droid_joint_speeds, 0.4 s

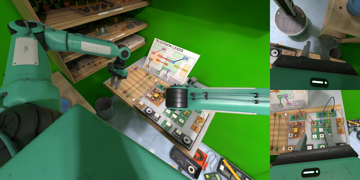R joints 94 11 -106 119 50 -93 -62, 504 32 251, 64 -7 -76, -10 -99 0, 55. L joints 106 64 -123 109 108 -94 36, 420 394 218, -48 4 -88, 10 100 0, 30. Torso joints 761. Base. Head 32 50. Camera 109 53 708, 55 34 -76, 53 -85 1

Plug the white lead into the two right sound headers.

[0.01, -0.05, 0.01, 0.02, 0.02, -0.06, 0.04, 0.50, 0.02, 0.07, -0.01, 0.05, -0.03, 0.00, -0.01, 0.73, 0.000, 0.005, -0.004, -0.003, 0.00, 0.00]
